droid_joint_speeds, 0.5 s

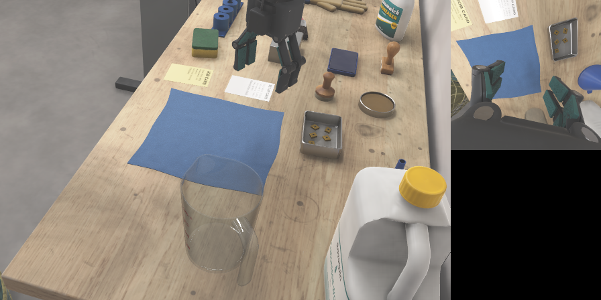R joints 139 1 -28 71 18 -72 -46, 851 -453 169, -1 -1 -100, 32 -95 0, 85. Torso joints 496. Camera 392 -1044 646, 41 62 -67, 87 -49 7

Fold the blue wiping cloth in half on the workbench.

[-0.30, 0.05, 0.20, -0.32, -0.07, 0.02, -0.23, 0.38, 0.000]
